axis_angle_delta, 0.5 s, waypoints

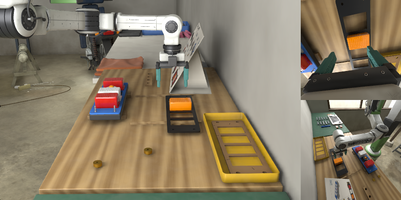R 748 354 119, 0 -1 -100, 98 18 0, 94. Base. Camera 937 -939 533, -20 92 -35, 98 20 -3

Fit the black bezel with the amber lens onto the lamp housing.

position: 3.1 1.1 -4.7; rotation: 0.80 -0.60 0.02 0.6
base: 0.0 0.0 0.0
